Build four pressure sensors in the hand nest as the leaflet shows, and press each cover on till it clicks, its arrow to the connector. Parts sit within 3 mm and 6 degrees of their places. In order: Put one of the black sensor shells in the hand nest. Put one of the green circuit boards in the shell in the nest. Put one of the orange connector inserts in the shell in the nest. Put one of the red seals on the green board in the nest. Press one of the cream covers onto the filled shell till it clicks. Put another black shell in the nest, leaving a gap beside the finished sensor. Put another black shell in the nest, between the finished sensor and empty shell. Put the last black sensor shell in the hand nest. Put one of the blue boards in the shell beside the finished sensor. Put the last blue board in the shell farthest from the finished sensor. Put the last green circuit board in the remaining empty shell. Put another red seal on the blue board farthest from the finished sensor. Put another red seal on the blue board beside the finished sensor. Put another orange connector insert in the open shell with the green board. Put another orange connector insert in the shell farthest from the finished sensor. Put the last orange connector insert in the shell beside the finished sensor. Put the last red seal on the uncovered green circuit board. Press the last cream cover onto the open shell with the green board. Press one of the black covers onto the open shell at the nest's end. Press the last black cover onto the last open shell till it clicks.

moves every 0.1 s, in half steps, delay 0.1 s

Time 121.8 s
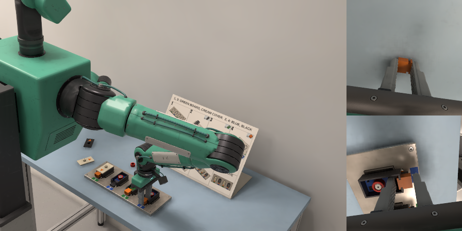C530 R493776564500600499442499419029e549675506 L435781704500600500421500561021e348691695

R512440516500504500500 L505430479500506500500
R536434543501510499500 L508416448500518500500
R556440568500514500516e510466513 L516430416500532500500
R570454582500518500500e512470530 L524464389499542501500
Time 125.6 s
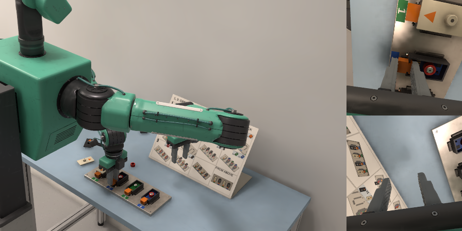C530 R524752601500600500423500437045e553663519 L461775588499600500558500581021e415700666

hold
hold
L499502499501498499510
L499502499501498499508
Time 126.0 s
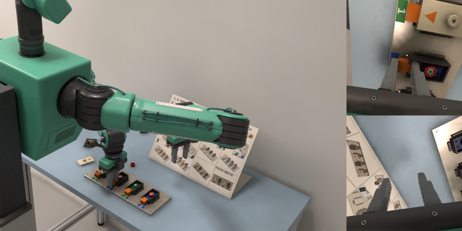C530 R524752601500600500423500437045e553663519 L461775588499600500558500581021e415701666

L496502498500500500500
L496500498
L496484501
L496458504500504500500
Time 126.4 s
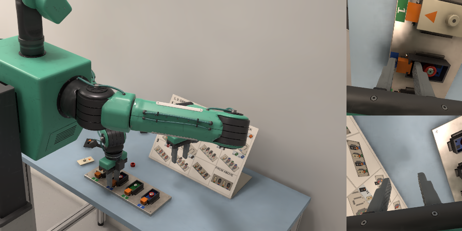C530 R524753601500600500423500437045e553663519 L461775588500600501558500582029e415701666

L503444533500516500500
L515452580500536500500
L522470617499552501506
L526486632499560501500
